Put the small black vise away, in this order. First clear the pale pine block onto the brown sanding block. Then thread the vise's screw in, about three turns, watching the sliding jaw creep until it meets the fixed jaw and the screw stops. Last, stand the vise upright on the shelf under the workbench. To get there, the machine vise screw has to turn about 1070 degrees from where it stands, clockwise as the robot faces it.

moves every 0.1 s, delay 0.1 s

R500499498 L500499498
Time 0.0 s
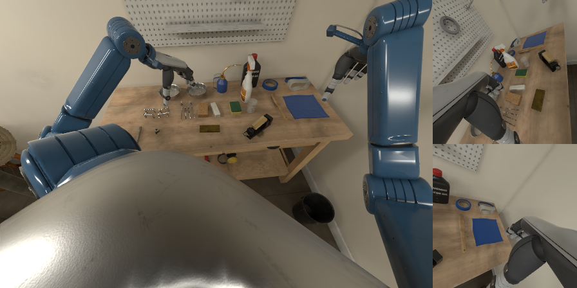C555 R617593388500600500563500578136t521485675i530648677m506649678r482650673l460647646e616603280 L457607398500600500437500422136t521515675i530352677m506351678r482350673l460353646e361608325

hold
Li501500500m501500500r500515502l500503502
Li503500500m502500500r501559491l502531509
Li503500500m503500500r502584458l509576494
Lr503570425l510586454
Lr502530440l506554436
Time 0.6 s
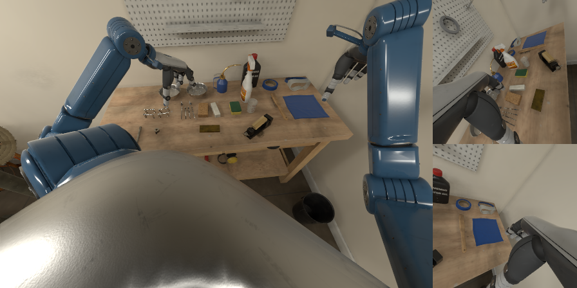C555 R616593388500600500563500578136t521485675i530648677m506649678r482650673l460647646e616603280 L457607398500600500437500422136t521515675i533352677m508351678r484428646l466413649e361608325

Li501500500r501506471l501513452
Lr501500495l499498479
Li500502501r501500493l501498491
L504499498500502500500t500496501i500507501m500504500
L510501498501505500500t500493502i500510501m500507500l501500498
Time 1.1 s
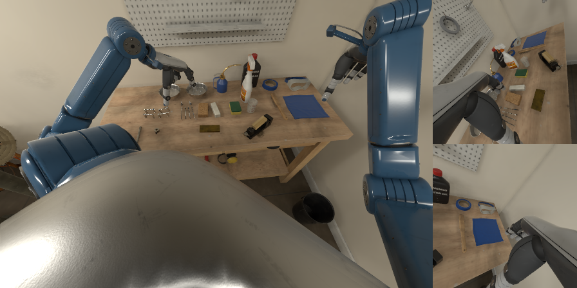C555 R616593388500600500563500578136t521485675i530648677m506649678r482650673l460647646e616603280 L457607398500600500437500422136t521516675i534353677m509351678r486443596l469444585e361608325

L517503497502509500500t500491501i500511500m500510500
L525505497502513500500t500490500i500509499m500510500
L531507497502516500500t500489500i500509500m500511500
L534509497502518499500t500490500i500510500m500511500
L535509496502518498500t500490500i500511500m500511500
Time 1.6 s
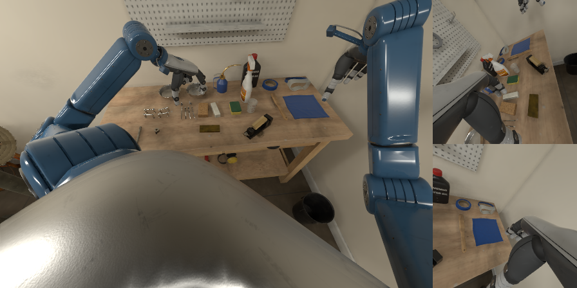C555 R616593388500600500563500578136t521485675i530648677m506649678r482650673l460647646e616603280 L469610398499600502421500438110t522500677i533370678m509367678r486443594l470445585e361604331

L535509496502518498500t500489500i500511500m500511500
L535509496503518498500t500489500i500510500m500510500
L535508496503518498500t500490500i500510500m500510500
L536507495502518498500t500490500i500505500m500511500
L536507496502518497500t500490500i500505500m500505500e507461527
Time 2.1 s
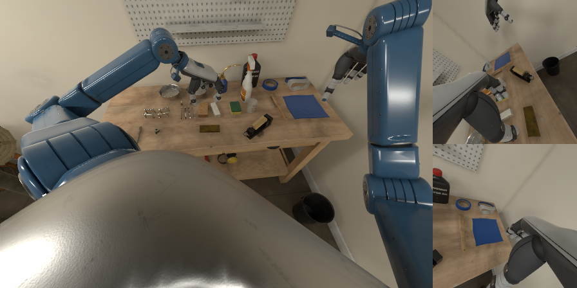C555 R616593388500600500563500578136t521485675i530648677m506649678r482650673l460647646e616603280 L489616397500600506405502468077t522484677i533387678m509384678r486443594l470445585e364592343

L530506497502515497500t500497500i500504500m500505500e507464523
L521504498502510497500t500497500m500503500e507476516
L516502498501508497500i500501500m500502500
L513502499501507497500t500489499i500505500m500505499r500500497l500500498
L513502499501507498500t500498500i501500500m500501500r499500500l501500500
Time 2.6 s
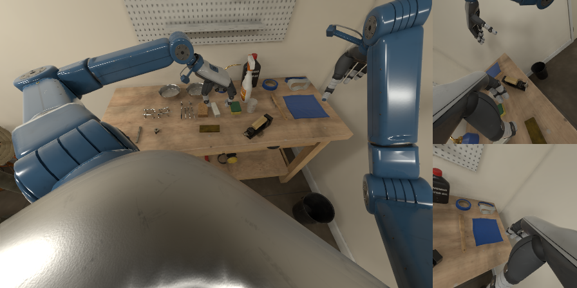C555 R616592388500600500563500578136t521485675i530648677m506649678r482650673l460647646e616603280 L501619396502600508400502491064t522476677i533392678m509391678r486443594l470445584e367573355

L519505497501509498500i500499500l500500501e524544510
L525506497501512499500e533553513
L529507496502515499500e540548516
L532506497502516499500
L533508496502517500500l501500500
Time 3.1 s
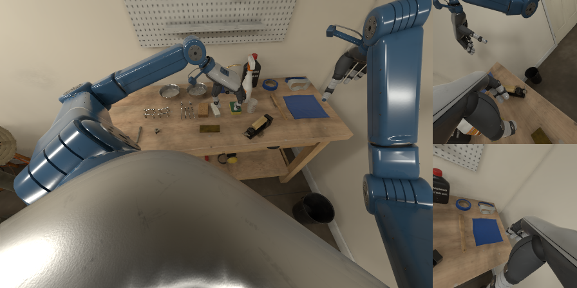C555 R616593388500600500563500578136t521485675i530648677m506649678r482650673l460647646e616603279 L514623396506599509401504513061t521475677i533392678m509392678r485443594l469445585e380590361

L533508497503518500500
L534508497503518499500
L534508498502518499500
L534508499502518500500
L535508499502517500500
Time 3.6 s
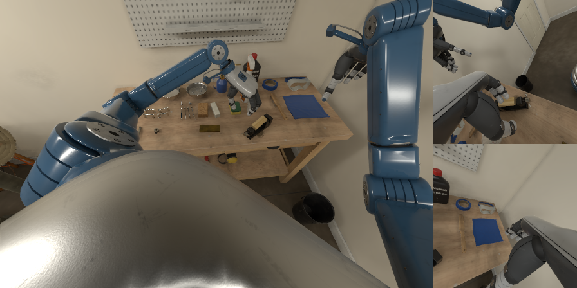C555 R616592388500600500563500578136t521485675i530648677m506649678r482650673l460647646e616603280 L532628395509599511411503546061t522475677i533392678m509392678r485443594l470445585e403605369

L535508498502517499500
L534508497503517499500
L532507497503516500500
L527505497502514500500
L521504498502511499500
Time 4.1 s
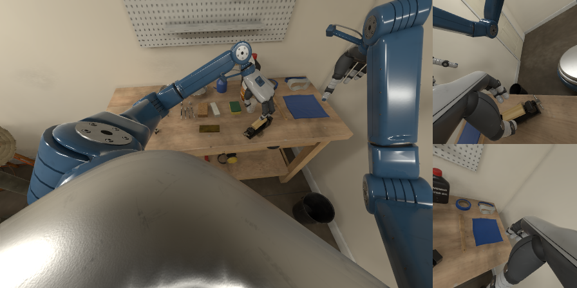C555 R616593388500600500563500578136t521485675i530648677m506649678r482650673l460647646e616603280 L550633395512599511430501572061t522475677i533392678m509392678r485443594l470445585e427611375

L514502498501507499500
L508501498501504500500
L503499498
L501499498
hold
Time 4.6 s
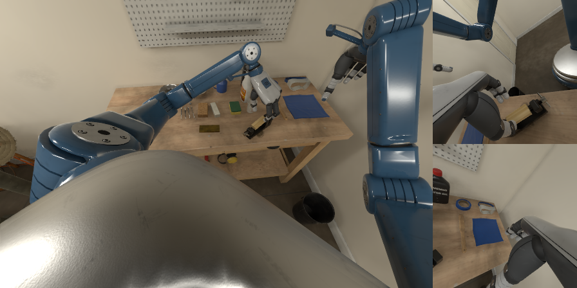C555 R616592388500600500563500578136t521485675i530648677m506649678r482650673l460647646e616603280 L555635394514598511438500578061t522475677i533392678m509392678r485443594l470445585e437611376

hold
hold
hold
L500498498
L500498497
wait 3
L501506499t500498500i500503500m500503500
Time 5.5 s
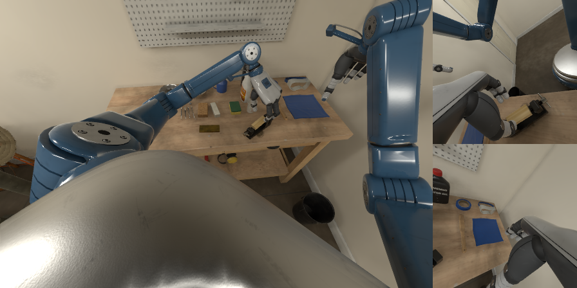C555 R616592388500600500563500578136t521485675i530648677m506649678r482650673l460647646e616603280 L555634394514598511438500578061t522475677i533392678m509392678r485443594l470445585e437611376

L503513500t500497500i500501500m500501500
L504521500t500491499i500504500m500504499r500499497l500500497
L505525501t500499500i501500500m501500500r501500500l501500500
L504526500i500501500m500501500
L503522500l500500501
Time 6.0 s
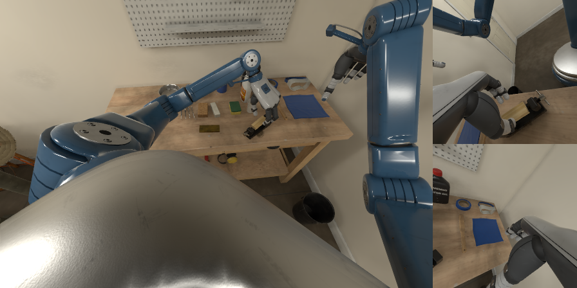C555 R616592388500600500563500578136t521485675i530648677m506649678r482650673l460647646e616603280 L557643395514599510438500578052t522469676i534395678m509395677r486443592l470444583e437614375

L502516500
L501510500r499500500
L500505499
hold
hold
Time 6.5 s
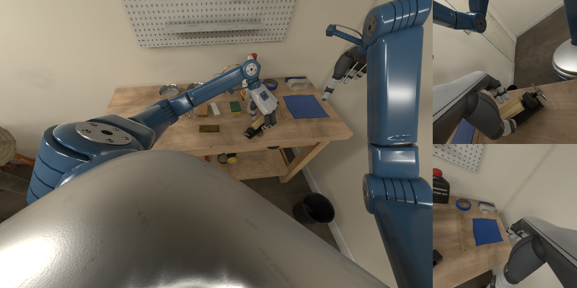C555 R616592388500600500563500578136t521485675i530648677m506649678r482650673l460647646e616603280 L558652396514598511438500578056t521472677i533395678m509395678r486443594l469445584e438617373

Lt500498500i500502500m500501500
Lt500494500i500505500m500504500
Lm500504500
Lt500495500i500505500m500504500
Lt500496500i500505500m500504500
Lt500496500i500505500m500504500
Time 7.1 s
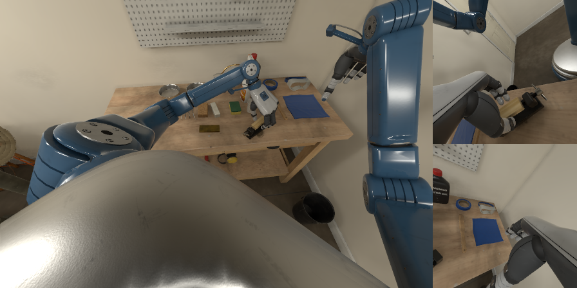C555 R616593388500600500563500578136t521485675i530648677m506649678r482650673l460647646e616603280 L558652396514598511438500578045t522466677i533400678m509399678r486443594l469445584e437617373

Lt500496500i500505500m500504500
Lt500495500i500505500m500504500
Lt500495500i500505500m500504500
Lt499495500i500505500m500504500
Lt499500500i500500499m500504501
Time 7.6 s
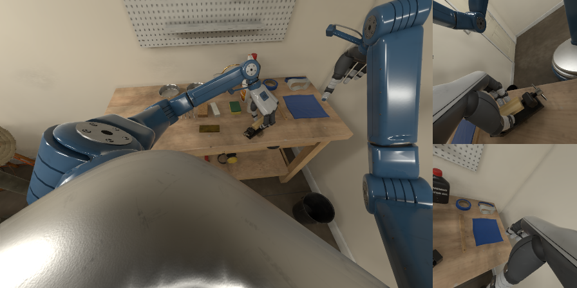C555 R616592388500600500563500578136t521485675i530648677m506649678r482650673l460647646e616603280 L558652396514598511438500578032t522460677i534407678m509406678r486443594l469445584e437617373

Li500500499m500501500
Lt501492498i500504499m500502499r500500499l501500499
Lt502484496i499508499m500504498r500500496l501499496
Lt502480495i499510498m500507497
L501497499r500500496l501499496
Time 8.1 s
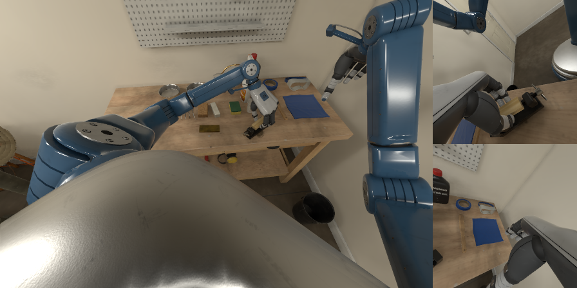C555 R616593388500600500563500578136t521485675i530648677m506649678r482650673l460647646e616603280 L558652396514598511438500578030t521459677i534409678m509407678r486443592l470444583e437617373

L501490498i498510497m500508497r500500496l501499497
L499481499r500499496l501499497
L492471502500498500500r500499496l500499497
L483467507499495500500r500499496l500499497
L470474514498491501500
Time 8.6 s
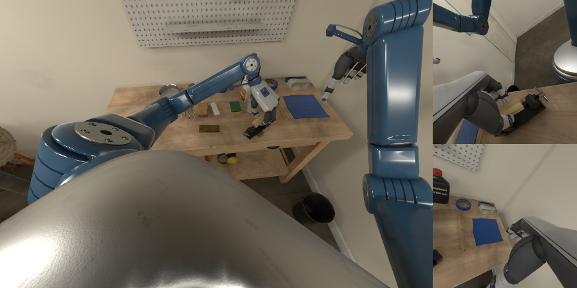C555 R616593388500600500563500578136t521485675i530648677m506649678r482650673l460647646e615603280 L557645396514598511437500578029t521458677i533409678m509408678r486443586l470442577e437615374

L460486518497488501500r500499496l500499497
L455494521497486501500
L455497523497486502500
L455498524497486502500r499498498l500499499
L455499524497487502500
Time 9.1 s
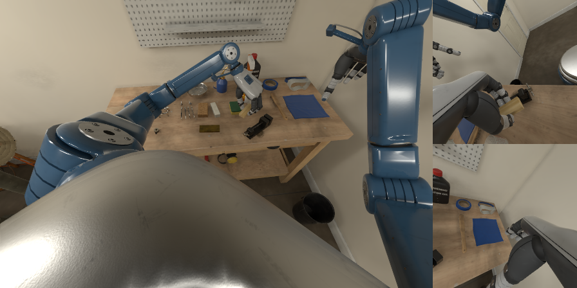C555 R616592388500600500563500578136t521485675i530648677m506649678r482650673l460647646e616603280 L536637406510599509421502562029t521458677i533409678m509408678r486442581l469441573e418609373

L454499523498487502500
L454498522498486502500
L454497521498486502500
L454498520498487502500
L454499521497487502500
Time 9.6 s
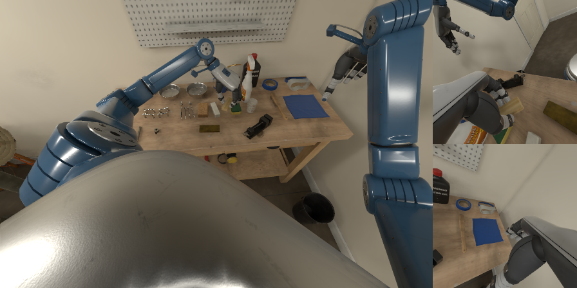C555 R616592388500600500563500578136t521485675i530648677m506649678r482650673l460647646e616603279 L512637419506600506408503540029t521458677i533409678m509408678r485440580l469440573e397602368

L454500522497487502500
L455500522498487503500e476480492
L457502521498487503500
L463508518498488502500
L471517513499490501500
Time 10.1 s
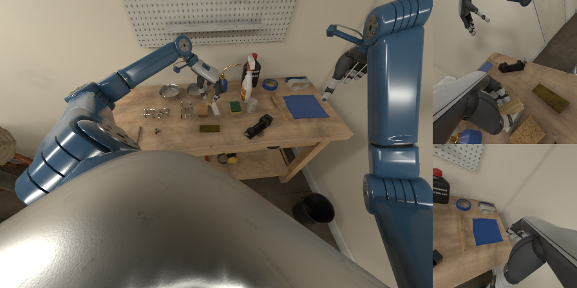C555 R616593388500600500563500578136t521485675i530648677m506649678r482650673l460647646e616603279 L487638432502600502401501516029t521458677i533409678m509408678r485440580l469440573e381590362

L482524508500495501500
L491526503
L498521500
L500514498
L500506498
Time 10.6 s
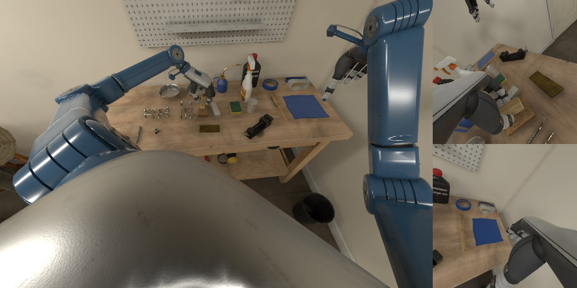C555 R616593388500600500563500578136t521485675i530648677m506649678r482650673l460647646e616603279 L478650436501600500400501507029t521458677i533409678m509408678r485440580l469440573e378591358

hold
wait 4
L500498498
hold
hold
L499504498500499500500
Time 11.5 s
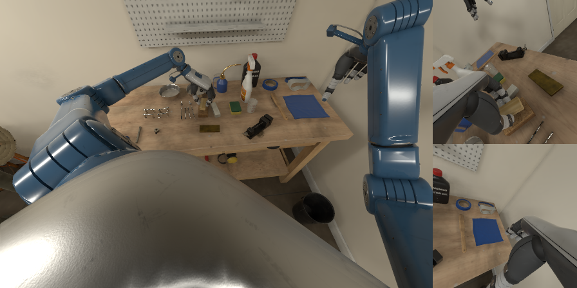C555 R616593388500600500563500578136t521485675i530648677m506649678r482650673l460647646e616603279 L478652436500600500400500507029t521458677i533409678m509408678r485440580l469440573e378592358

L498510497
L498512497
L499510498t502487497i499508498m499506498r500499499
L499506499t501496499i500503499m500502499
Lt500501500i500499500m500499500r500501500
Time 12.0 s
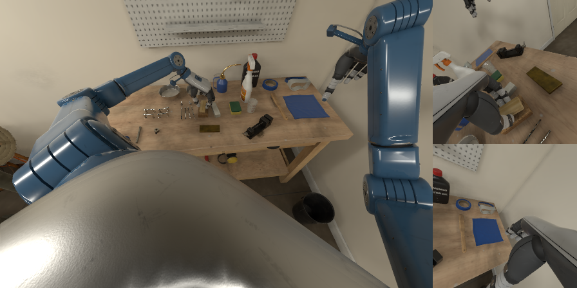C555 R616593388500600500563500578136t521485675i530648677m506649678r482650673l460647646e616603279 L478657436500600500400500506029t521459677i533409678m509408678r485440580l469440573e378594357

L500498498r500501500
Li500499500m500499500
Lt500501500i500499500m500499500
Lt500503500i500497500m500497500
Lt500507500i500493500m500494500r500501502l501502503
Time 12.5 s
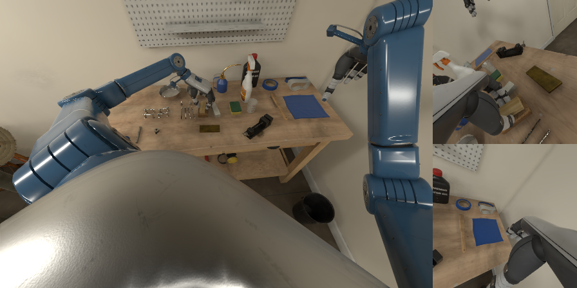C555 R616593388500600500563500578136t521485675i530648677m506649678r482650673l460647646e616603279 L478658436500600500400500506033t521461677i534407678m509406678r486441580l469440573e378594357

Lt500509500i500491500m500491500r500501505l500502504
Lt500508500i500492500m500492500r500502511l501503508
Lm500496500l500501505
Ll500499504
Lr500500503l501500502
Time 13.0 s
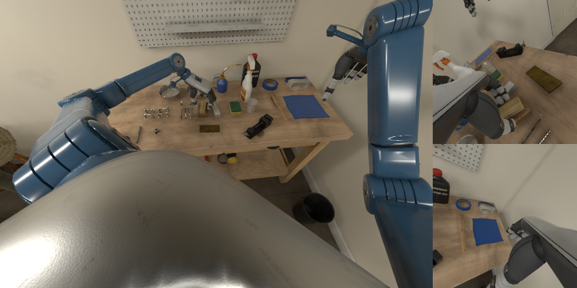C555 R616593388500600500563500578136t521485675i530648677m506649678r482650673l460647646e616603279 L478658436500600500400500506053t521471677i534396678m509396678r486443590l469443580e378594357

Lr500500503l501500502
hold
Ll500501502
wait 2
Rt507504501i500504499m500501500 Ll501501501
Rt548533502i502518492m500512499r500505499
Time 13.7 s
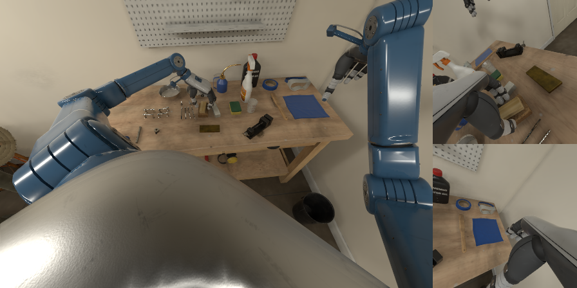C555 R616593388500600500563500578136t521485675i530649677m506649678r482650673l460647646e616603279 L478658436500600500400500506054t521472677i534396678m509396678r486443594l469444584e378594357

Rt580576484i505539478m500532493r498519494l497506496
Rt573612455i507547467m500552479r496536483l492511493
Rt519621434i506537469m501545476r494539477l487520484
Rt479588447m501528482r496526482l487522480
Rt471545472m501516486r497514488l492514486
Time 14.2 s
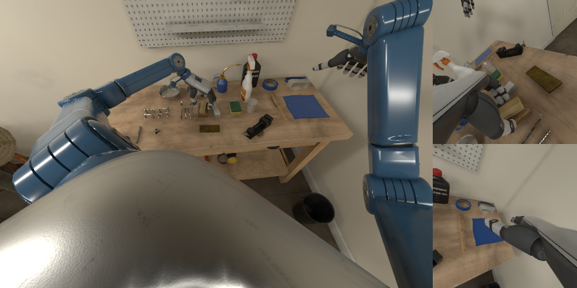C555 R616593388500600500563500578062t606618624i537697645m506706656r477691653l450662636e616603279 L478658436500600500400500506054t521472677i534396678m509396678r486443594l470445584e378594357

Rt488511494i501500500m500506494
Rt495495509i502496504m500467522r500489509l499500499
Rt489484519i503479517m500386525r504429527l503467520
Rt477477522i503467522m501350469r509368494l515408513
Rt469476515i503475516m501390416r509377434l523388464
